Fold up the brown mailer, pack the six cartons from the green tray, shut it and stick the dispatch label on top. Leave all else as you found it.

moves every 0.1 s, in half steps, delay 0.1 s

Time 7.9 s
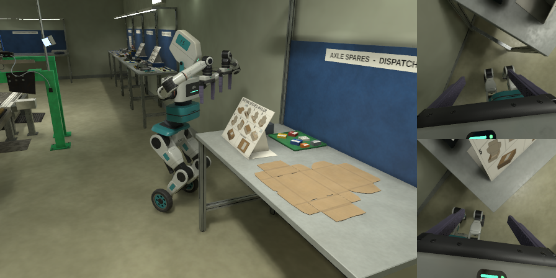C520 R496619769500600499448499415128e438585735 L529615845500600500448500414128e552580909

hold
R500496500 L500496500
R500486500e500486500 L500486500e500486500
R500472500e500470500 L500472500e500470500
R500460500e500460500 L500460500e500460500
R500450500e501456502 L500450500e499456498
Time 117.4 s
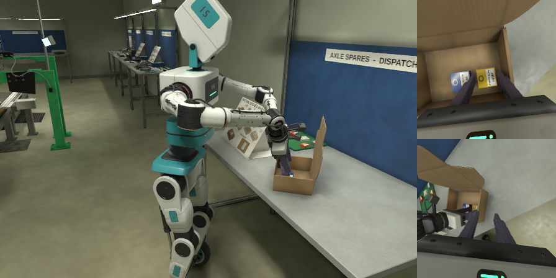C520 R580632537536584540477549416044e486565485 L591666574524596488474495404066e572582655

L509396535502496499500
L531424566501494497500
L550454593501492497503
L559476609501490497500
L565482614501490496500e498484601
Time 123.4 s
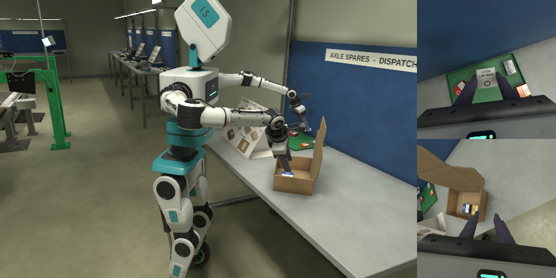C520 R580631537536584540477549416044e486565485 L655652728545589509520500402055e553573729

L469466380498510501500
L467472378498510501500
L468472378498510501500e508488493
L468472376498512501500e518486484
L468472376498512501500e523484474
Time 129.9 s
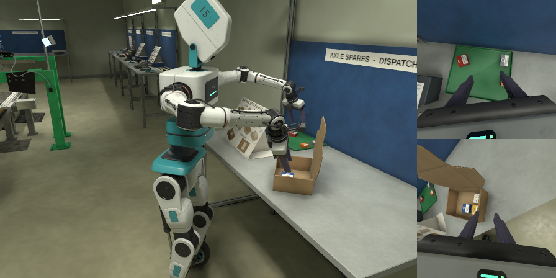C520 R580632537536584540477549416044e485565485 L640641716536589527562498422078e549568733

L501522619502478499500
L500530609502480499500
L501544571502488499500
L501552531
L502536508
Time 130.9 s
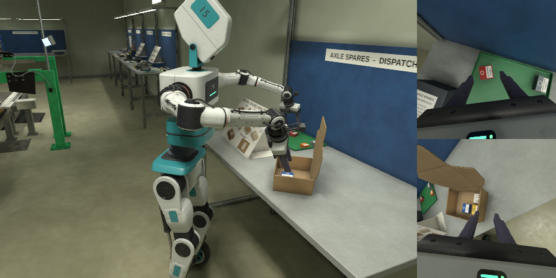C520 R580632537536584539477549416044e485565485 L641654750530589535576500435078e549573733

L509528514
L514544519
L517552522500500500496
L513550521
L509542514
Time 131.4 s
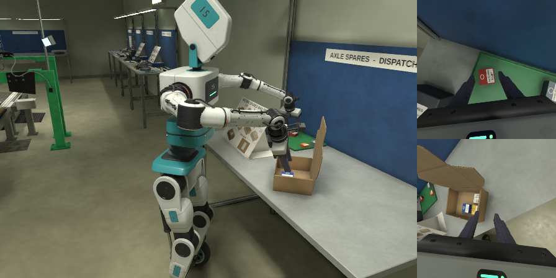C520 R580632537536584539477549416044e486565485 L644665754529589535577500436070e553577729

L504532507
L503522503502500499496e509508487
L501516502e505500490
L502508499499500498496e501502497
L500504500
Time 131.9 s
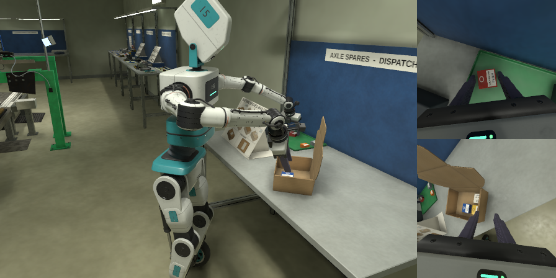C520 R580632537536584540477549416044e486565485 L645672756529589535577500436062e556581724

L500502500500500500496
hold
L499500498500500500496
hold
L500498500500500500496
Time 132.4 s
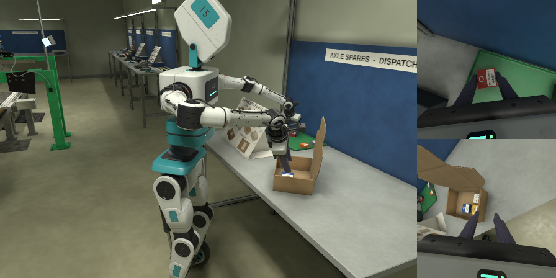C520 R580632537536584540477549416044e486565485 L645672755529589535577500436054e556582724

hold
L501500502500500500496
hold
hold
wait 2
L501474497
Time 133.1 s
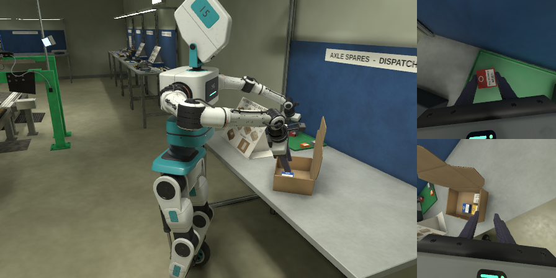C520 R580632537536584540477549416044e486565485 L645672756529589535577500436052e556582724

L501446497
L498418494
L499404484500502500500
L497414451500510500500
L496436413500518500500
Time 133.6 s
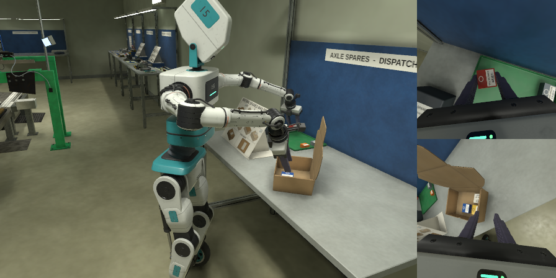C520 R580632537536584540477549416044e486565485 L645656754530589535576500435052e552574730

Re501500502 L495454390500522500500e490476509
L494468378501524502500e503480501
L494474372499524503500e508488493
L495476370498524501500e514492485
L495474370498524501500e519490481
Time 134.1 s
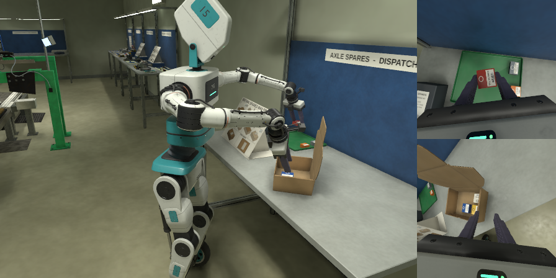C520 R580632537536584539477549416044e486565485 L643644724536589529562500421052e550568732

L496476371500526500500e524488476
L496474373500526500500
L495474376500524500500
L493476376498524501500
L489482376498524501500
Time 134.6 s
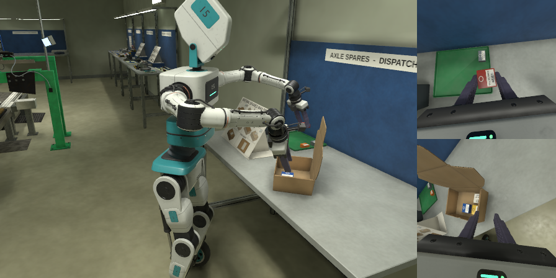C520 R580632537536584539477549416044e485565485 L642636689542589519542500409052e557566725

L478492375500524500500e531490457
L468500376500526500500e530492455
L458506379500526500500e526496456
Re500498500 L453514381500524500500
L452514379500524500500
